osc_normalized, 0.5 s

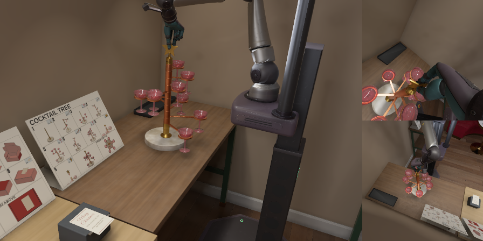R 502 4 494, -1 0 -100, 8 -100 0, 0, tips 17 37 124, 27 49 125, 6 51 125, -10 43 56, -22 42 51. Base. Camera -152 1326 775, 37 -84 -41, -90 -42 6

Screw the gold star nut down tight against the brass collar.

[0.005, 0.001, -0.002, 0.000, 0.000, 0.000, 0.48, -0.030, -0.266, 0.069, 0.003, 0.221, 0.026, 0.010, 0.176, 0.040, 0.001, -0.009, 0.014, -0.002, -0.009, 0.019, 0.000, 0.000, 0.000]
